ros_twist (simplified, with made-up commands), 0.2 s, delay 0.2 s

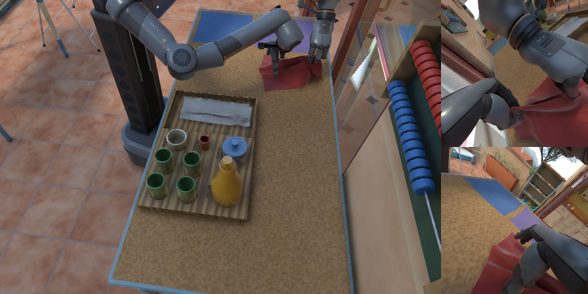R 552 20 51, 0 0 -100, -38 92 0, 96, tips 13 -16 120, 30 111 121, 6 113 124, -13 40 67. L 687 54 91, 0 1 -100, -26 97 1, 0, tips 23 -39 123, 24 -55 123, 6 -49 120, -13 -40 67. Base. Camera 736 -952 836, -22 54 -81, 92 39 0

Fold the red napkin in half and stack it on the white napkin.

right_twist: {linear: {x: 0.000, y: 0.000, z: 0.002}, angular: {x: 0.00, y: 0.00, z: 0.00}}
right_gripper: {position: 0.096}
right_thumb: {thumb_x: 0.000, thumb_y: 0.000, thumb_z: 0.000}
right_index: {index_x: 0.000, index_y: 0.000, index_z: 0.000}
right_middle: {middle_x: 0.000, middle_y: 0.000, middle_z: 0.000}
right_ring: {ring_x: 0.000, ring_y: 0.000, ring_z: 0.000}
left_twist: {linear: {x: 0.004, y: 0.004, z: 0.025}, angular: {x: 0.00, y: 0.00, z: 0.00}}
left_gripper: {position: 0.000}
left_thumb: {thumb_x: 0.000, thumb_y: 0.000, thumb_z: 0.000}
left_index: {index_x: 0.000, index_y: 0.000, index_z: 0.000}
left_middle: {middle_x: 0.000, middle_y: 0.000, middle_z: 0.000}
left_ring: {ring_x: 0.000, ring_y: 0.000, ring_z: 0.000}
cmd_vel: {linear: {x: 0.000, y: 0.000}, angular: {z: 0.00}}
